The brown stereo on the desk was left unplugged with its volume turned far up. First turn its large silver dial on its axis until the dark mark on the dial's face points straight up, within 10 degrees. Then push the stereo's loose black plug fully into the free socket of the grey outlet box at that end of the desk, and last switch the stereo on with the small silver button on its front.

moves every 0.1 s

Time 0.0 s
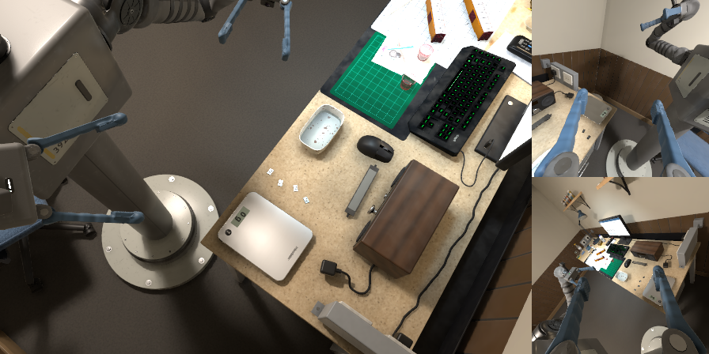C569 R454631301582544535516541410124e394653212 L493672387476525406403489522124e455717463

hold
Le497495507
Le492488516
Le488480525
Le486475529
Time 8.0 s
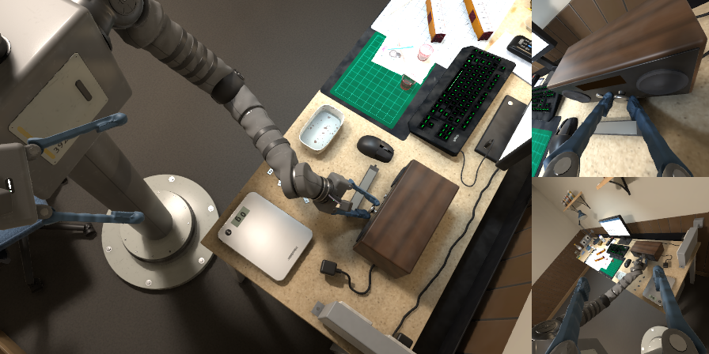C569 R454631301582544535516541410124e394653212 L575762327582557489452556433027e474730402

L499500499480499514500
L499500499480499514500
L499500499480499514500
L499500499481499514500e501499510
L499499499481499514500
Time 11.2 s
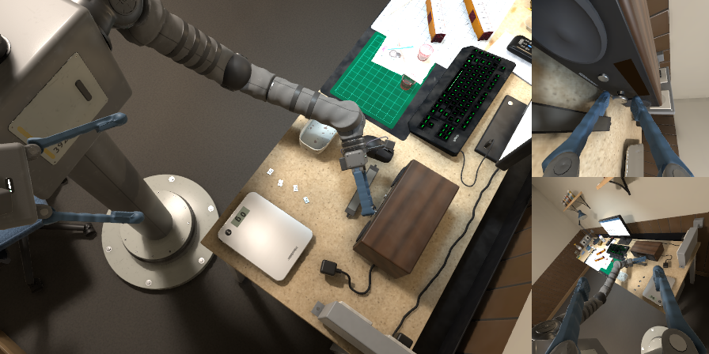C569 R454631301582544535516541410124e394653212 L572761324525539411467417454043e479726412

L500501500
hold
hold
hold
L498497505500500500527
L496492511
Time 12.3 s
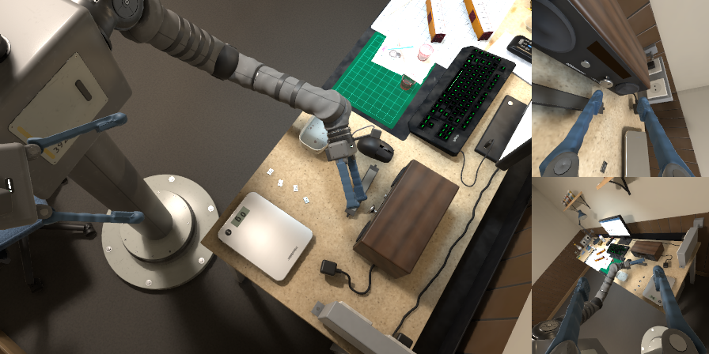C569 R454631301582544535516541410124e394653212 L561753327529540413452428451070e470730423

L463486480506506478500
L467488476506506478500e486505512
L472492473506506478500e505489524
L476496471506506477500e519478529
L479500469507507477500e523478521
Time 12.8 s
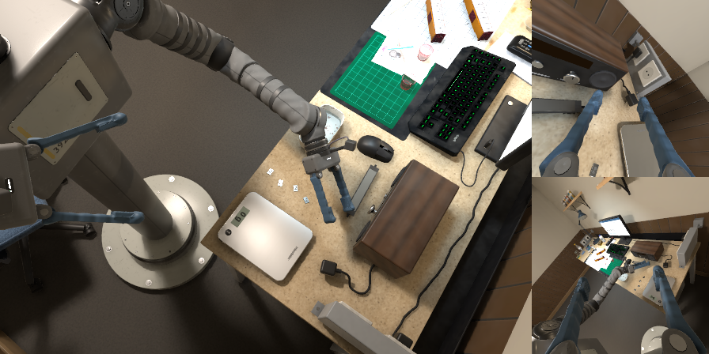C569 R454631301582544535516541410124e394653212 L549749316535539415428452449070e467730431

L482503467506507477500e519485506
L485505464506506478500e515492493
L487506463506506478500e511498485
L488506462507506478500e508501480
L489506464507506478500e505504477
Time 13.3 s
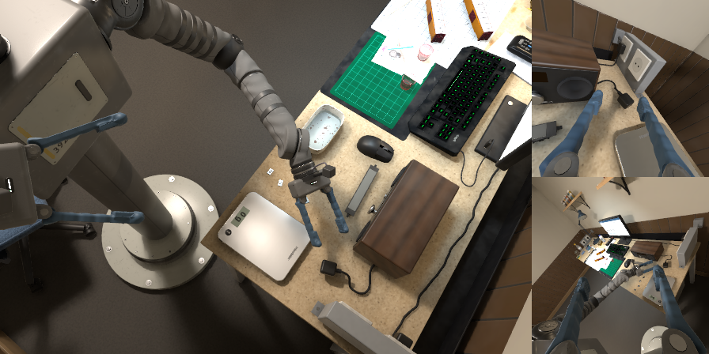C569 R454631301582545535516541410124e394653212 L543751301539535415413483453070e473727429

L490505466506505480500e503504478
L492504474504504484500e501504482
L494502481503502489500e501503487
L496502490502501494500e500502493
Le500501497
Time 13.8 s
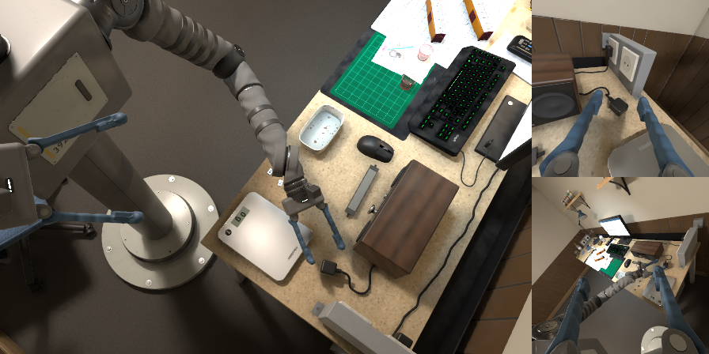C569 R454631301582544535516541410124e394653212 L540752292542533415410502457070e474728422

hold
hold
L502504498500500500494
L503509495
L505517489e509495489
L507522485501500499500e512493485
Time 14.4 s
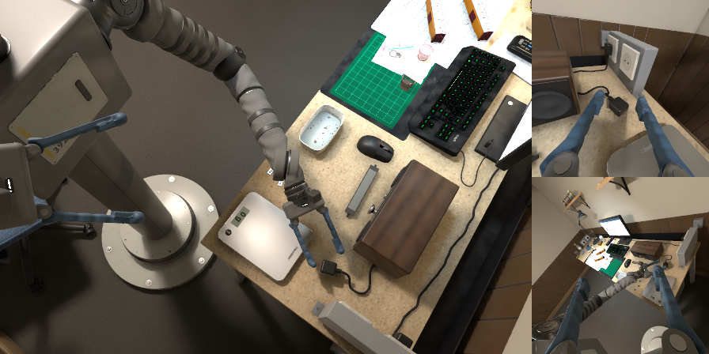C569 R454631301582544535516541410124e394653212 L541756290542533415410503457064e475728420

L509523483e515492481
L509521483e513492480
L507516485
L505511488
L503506493
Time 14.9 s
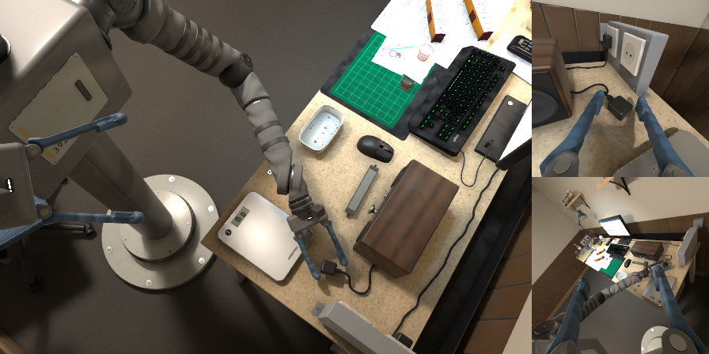C569 R454631301582545535516541410124e394653212 L544763284542533415410504457064e480725412

hold
L501501499
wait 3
L500500500500500500460
L500500500500500500460
L500500500500500500460
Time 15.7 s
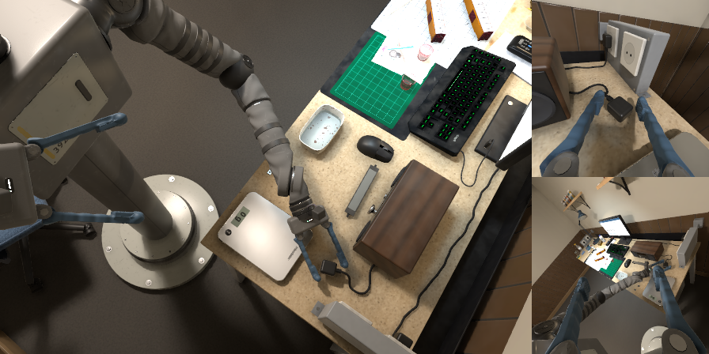C569 R454631301582544535516541410124e394653212 L545763283542533415410504457060e480725411

hold
L500500500500500500460
L500500500500500500490
L500500500500500500490
L500500500500500500490
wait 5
L500493500500500501500
L501487500499499502500e507493504
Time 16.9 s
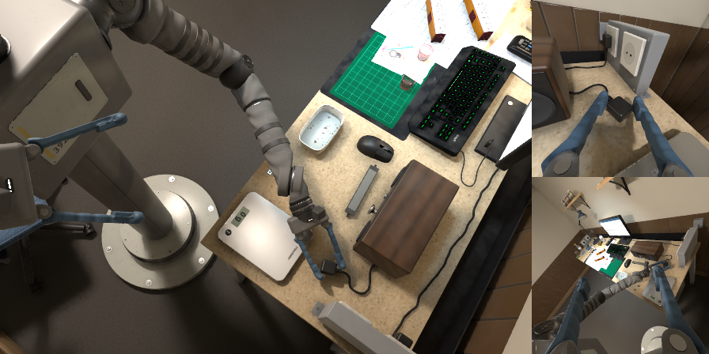C569 R454631301582544535516541410124e394653212 L545763283542533415410503457048e480725411

L503481498498497506500e508493502
L505482496496494511500e505495498
L507486494494491515500e499502492
L508491493493489518500
L508495493493488519500
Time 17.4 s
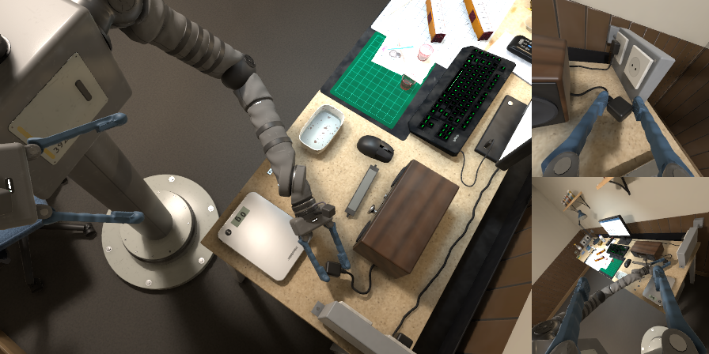C569 R454631301582544535516541410124e394653212 L547757281544535417416484448048e482724410

L508496493493487519500
L508497493493487519500
L508498493493487519500
L509498493493488519500
L509497493493488519500
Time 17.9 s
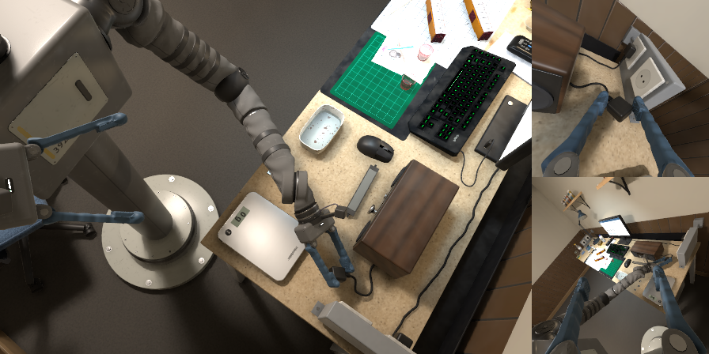C569 R454631301582544535516541410124e394653212 L551756278548540422434457438048e477728402

L509497493493488519500
L508497493494487519500
L507498493494487519500
L508498493494487519500
L508498493493488519500
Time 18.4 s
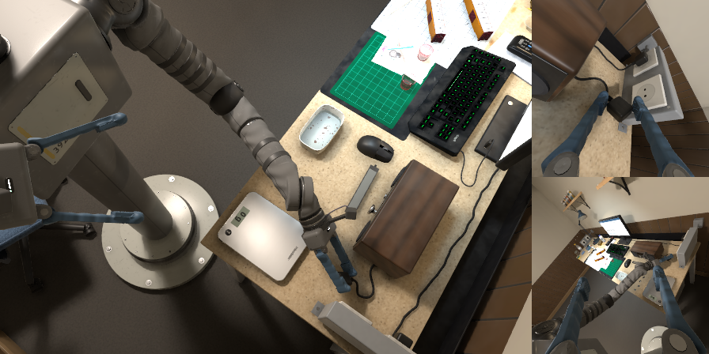C569 R454631301582545535516541410124e394653212 L554754276550546426460436434048e474729393

L509497493493488520500e493500475
L508497493493488520500
L508497493493487520500
L508498493493487519500
L508498493493487519500
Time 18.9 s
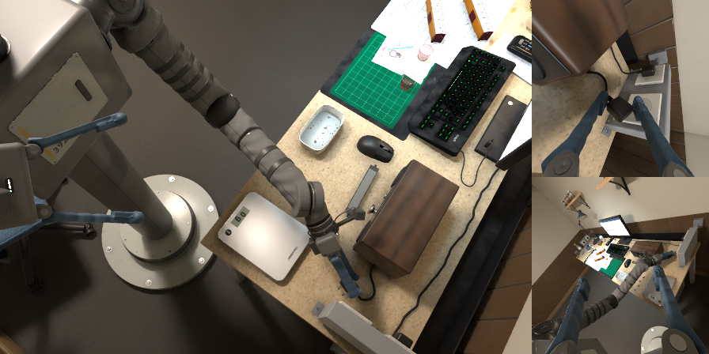C569 R454631301582545535516541410124e394653212 L557753273549552430492422437048e472729383

L508498492493488519500
L508497492493488519500
L508497493493488519500
L507497493493488519500
L507497492493488519500
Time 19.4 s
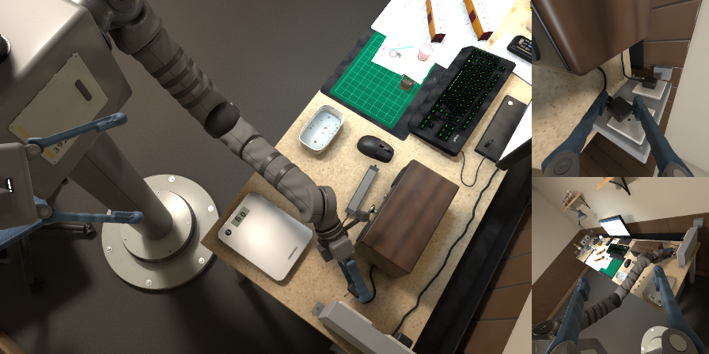C569 R454631301582545535516541410124e394653212 L561752270545557432524418447048e472725374

L507498493493488520500
L507497493493489519500
L507497494494489517500
L505498494496492513500
L504499496497494509500
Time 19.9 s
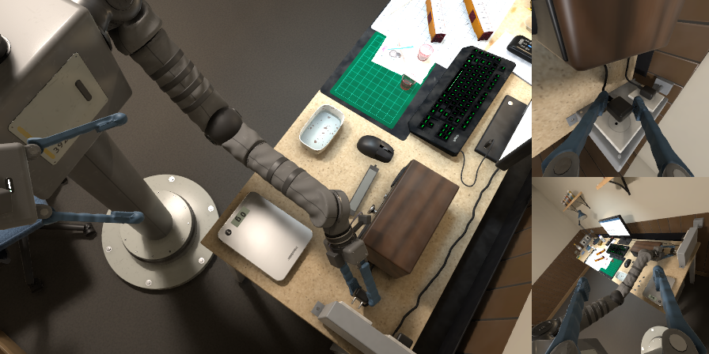C569 R454631301582544535516541410124e394653212 L563751267541562433550423460048e474720366

L502499498498497505500
hold
hold
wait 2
L498500496499500501500
L496500493
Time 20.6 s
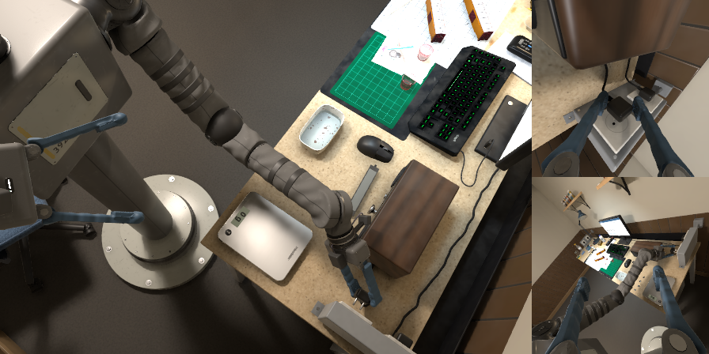C569 R454631301582544535516541410124e394653212 L563751267540562433553424462048e475719365

L495499491498501501500
L495499492
L496499494
L496500494
L497500495
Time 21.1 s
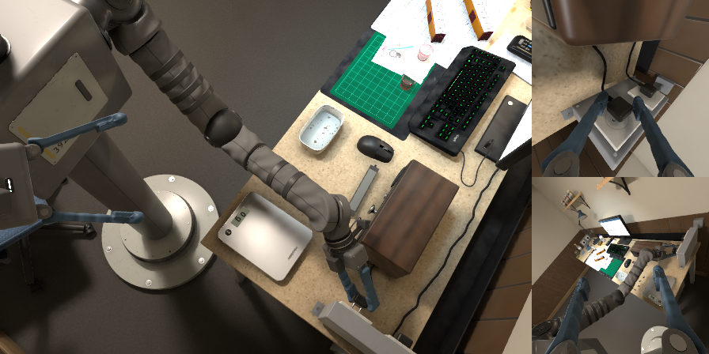C569 R454631301582544535516541410124e394653212 L562751264539562432554424462048e474718364

L497500496
L498499496
hold
hold
L498500496
L496500494499500500500
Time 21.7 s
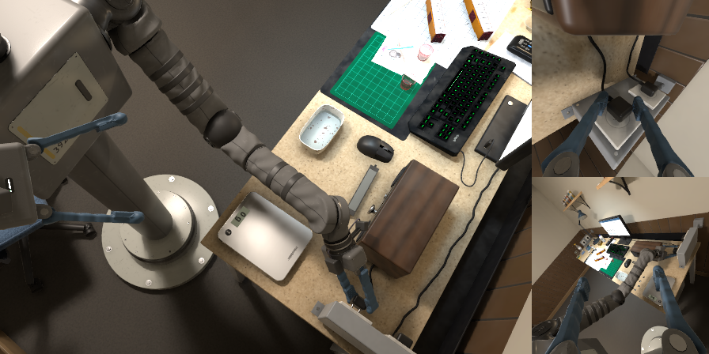C569 R454631301582544535516541410124e394653212 L561751263539562432553424462048e474718363

L494500492
L493500490
L492499489
L491499489499501500500
L491499489
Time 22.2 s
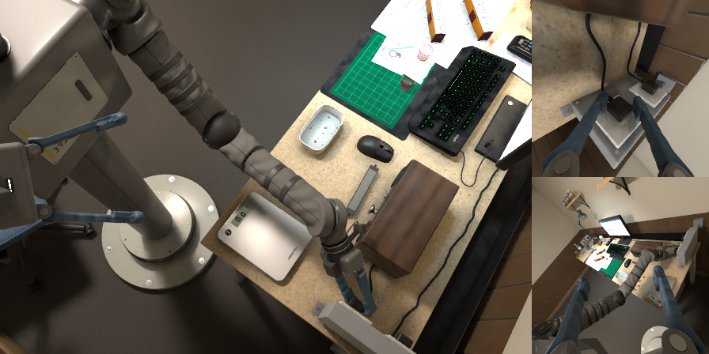C569 R454631301582545535516541410124e394653212 L560751261539562432554425462048e473718362

L490499488
L489499487498502501500
L489499486
hold
hold
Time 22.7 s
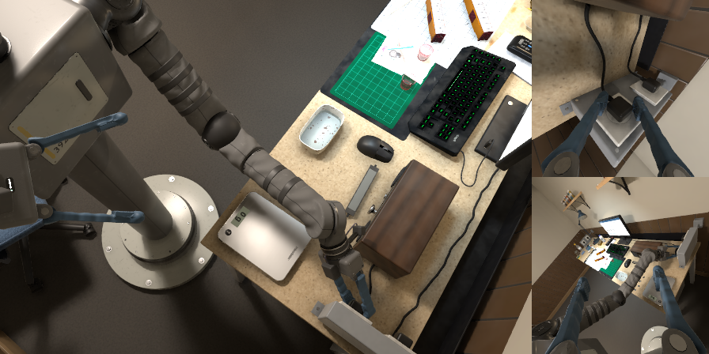C569 R454631301582545535516541410124e394653212 L559751260539562432554425462048e473718362

hold
L491499491498500500500
L492499492498499501500
L492499492497499501500
L492499491496500502500
L492499490497504502500e499498496
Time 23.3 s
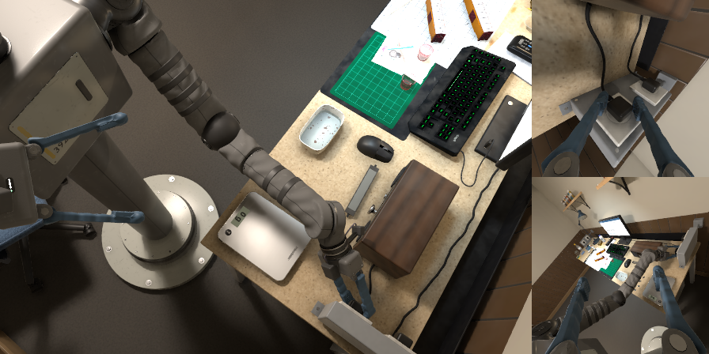C569 R454631301582545535516541410124e394653212 L559751260539561431554424463048e473718362

L493499489497509502500
L493499490499509500500
L493498491500506499500
L493498492501501499500
L493498492500499499500
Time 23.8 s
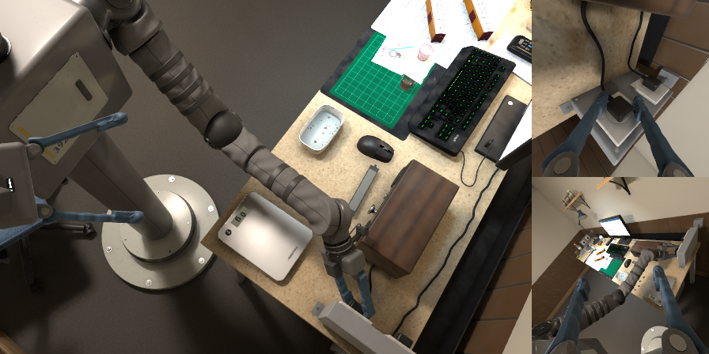C569 R454631301582545535516541410124e394653212 L559751260534561428553425462048e474717362

hold
hold
L493499492499500500500
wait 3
L495499494
L497499497499501501500
L499500499
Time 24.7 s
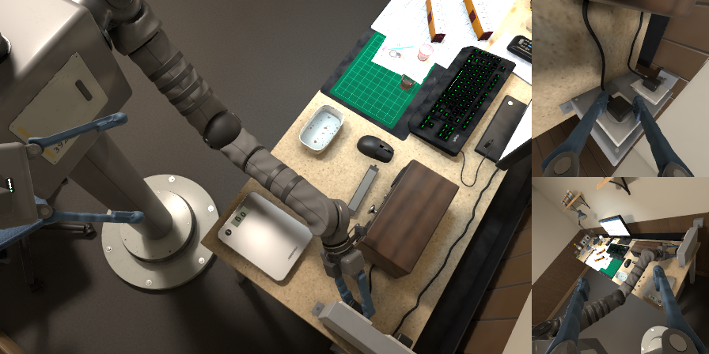C569 R454631301582545535516541410124e394653212 L559751260536561429554425462048e474717362

L501500501499500501500
L501500501
hold
R500500500
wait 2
L501500500500500500517
L500500500
hold
L500500500
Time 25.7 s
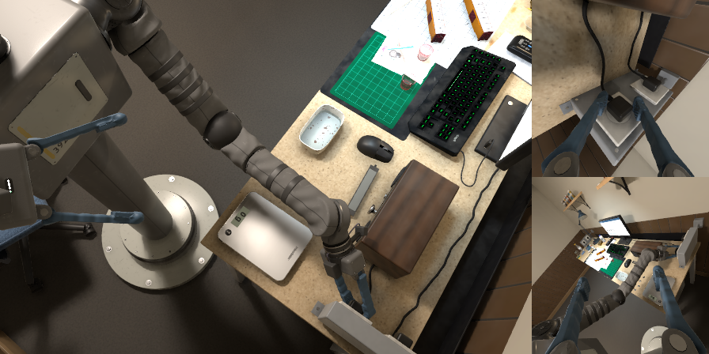C569 R454631301582544535516541410124e394653212 L559751260535561429554425462057e474717362

hold
R500500500
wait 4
L498497504
L496493508
L493487515
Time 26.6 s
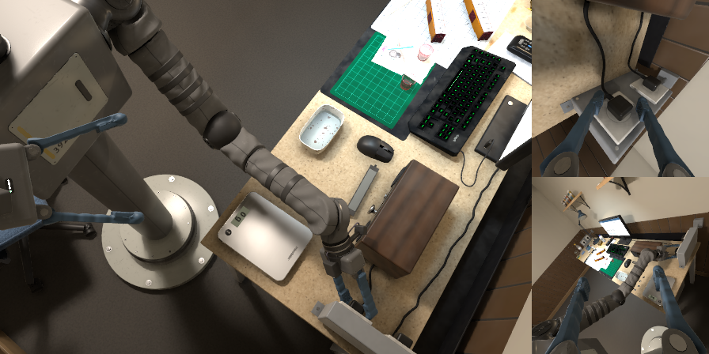C569 R454631301582544535516541410124e394653212 L558750261535561429554425462065e473718363

L491483520
L491484520
L493487516
L496493509
L498496504
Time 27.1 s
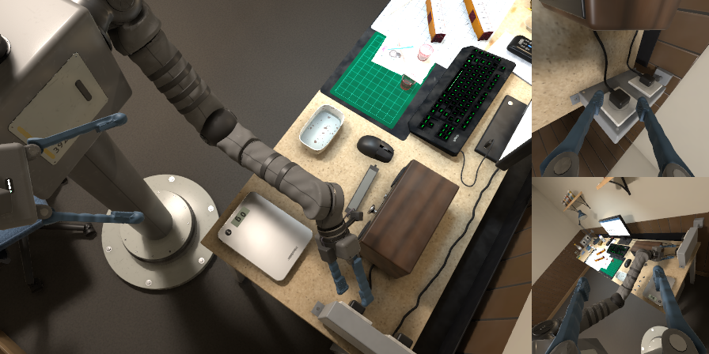C569 R454631301582544535516541410124e394653212 L555744267535561429554425462065e471723367

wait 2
L500500500
hold
L499500503501501499460
L498499508502502497460
L496499519504504494460
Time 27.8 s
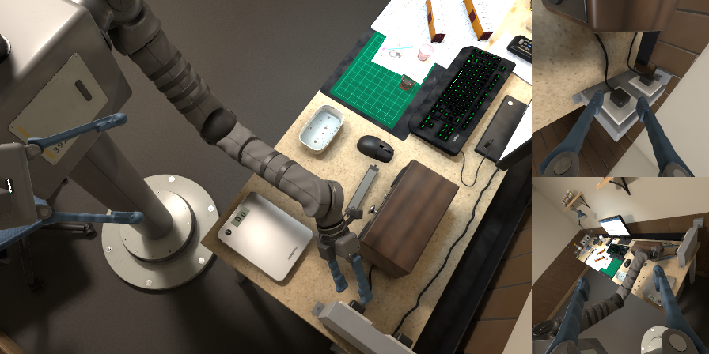C569 R454631301582544535516541410124e394653212 L555744269535561429553424461060e471724368

L494498531508506490460e494514521
L494498542511508487464
L494499547513510485500
L496501549514511484500
L498502549514511483500
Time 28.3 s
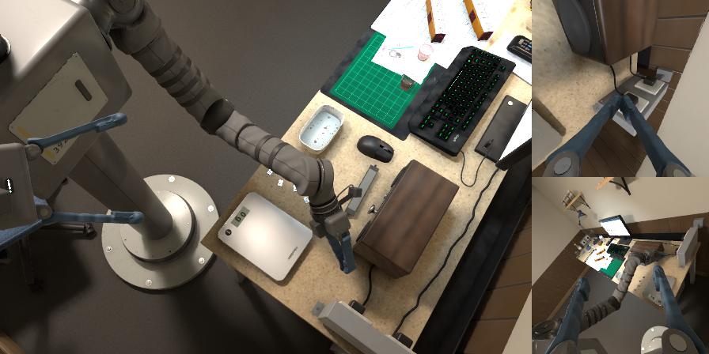C569 R454631301582544535516541410124e394653212 L552743284539564434534424445000e469730380

L501504548514511483500e501509541
L504505546514511483500e502507540
L507506543514512483500e503504539
L509508542514511483500
L511510541515511483500
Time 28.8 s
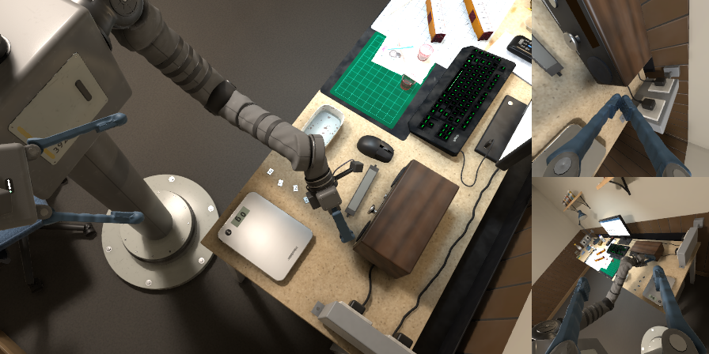C569 R454631301582544535516541410124e394653212 L554745303546567441505432427000e470733397

L513511539514511483500
L516511537514511483500
L518513536514511483500e504495535
L519513535514511483500e504494533
L520515534514511483500e504494531
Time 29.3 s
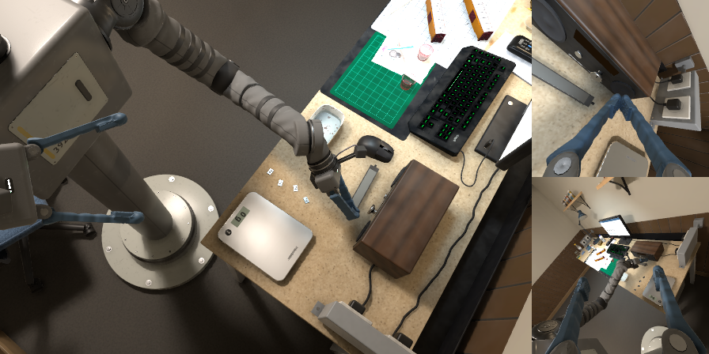C569 R454631301582544535516541410124e394653212 L560750319553566447478450416000e472731413

L522516533514511483500
L524516531514511482500
L522514526512510484500
L517511520509507488500
L514510516508506491500
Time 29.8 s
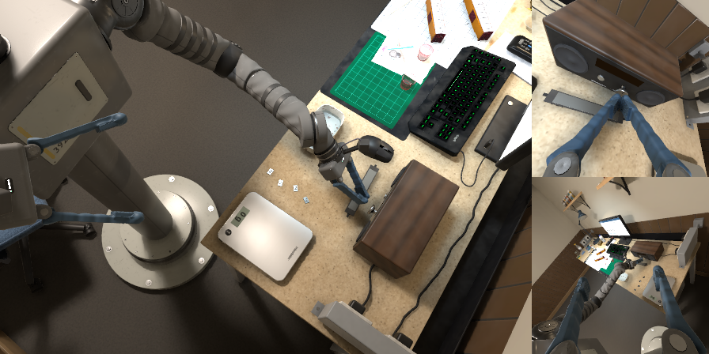C569 R454631301582544535516541410124e394653212 L569756331561563451457474414000e473728424

L515510518509506490500
L519513522510508487500e503493515
L521514525511509485500e502492517
L523513519510508487500e505493510
L524509509508506491500
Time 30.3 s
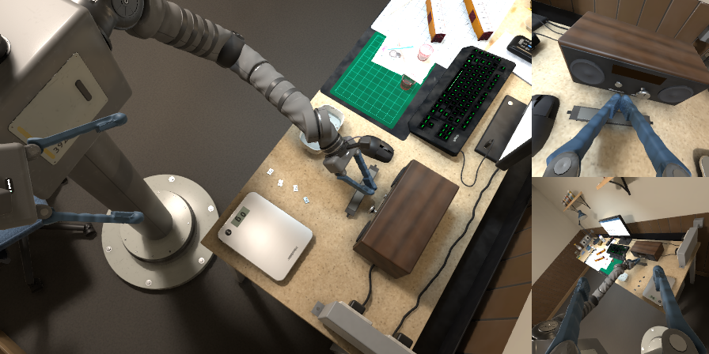C569 R454631301582544535516541410124e394653212 L576761339566559453445494417000e475725430

L523505498504503495500
L518501494
L512501493
L508500494
L506500495
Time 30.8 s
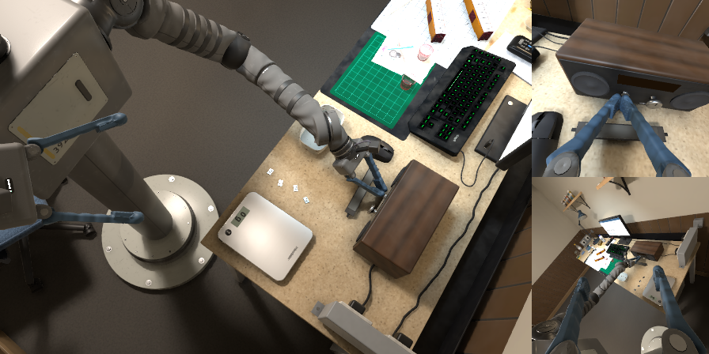C569 R454631301582544535516541410124e394653212 L583763338567557453443500418000e479723426

hold
hold
hold
L497499502500500499540
L492499505500500499540
L482496513500500500540
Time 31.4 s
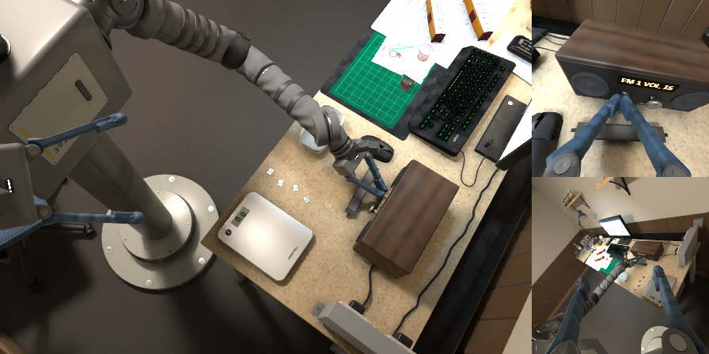C569 R454631301582544535516541410124e394653212 L582762338567557453443500418000e479723426

L473492519500500500540e483504528
L467482525500500500540e480501537
L465473526500500500521e481497540
L467468524e485492539
L470469521e488490534
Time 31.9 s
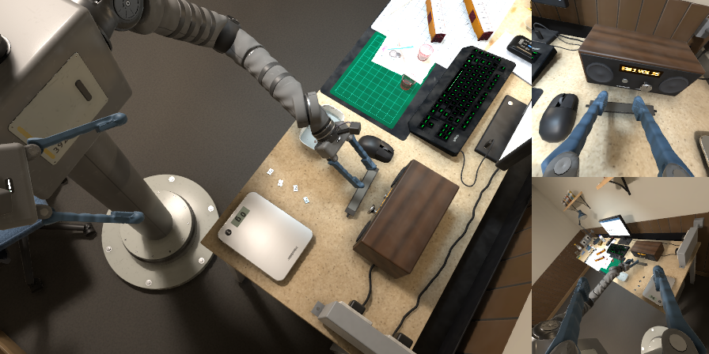C569 R454631301582544535516541410124e394653212 L569754348568557453443500418049e472723440

L477475516e492491526
L484482511e495493518
Le498496509
L497495502
hold
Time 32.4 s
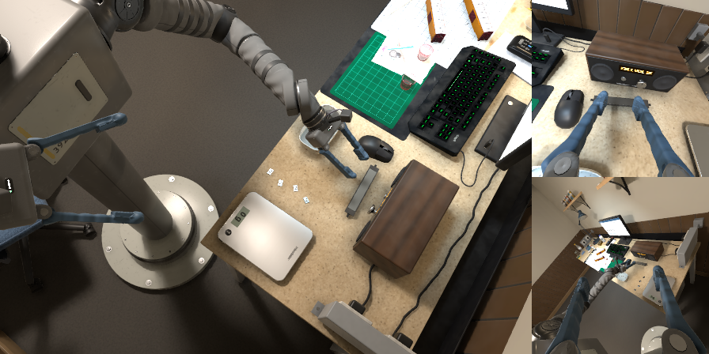C569 R454631301582544535516541410124e394653212 L564748351567557453443500418049e469720448

hold
L500500500
hold
hold
hold
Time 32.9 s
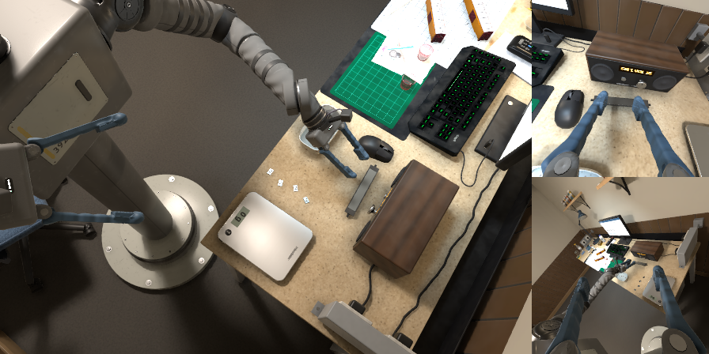C569 R454631301582544535516541410124e394653212 L564748351567557453443500418049e469720448

hold
hold
hold
hold
hold
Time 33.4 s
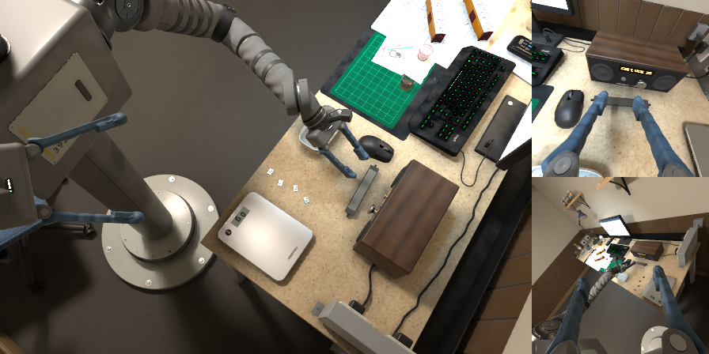C569 R454631301582544535516541410124e394653212 L564748351567557453443500418049e469720448

done
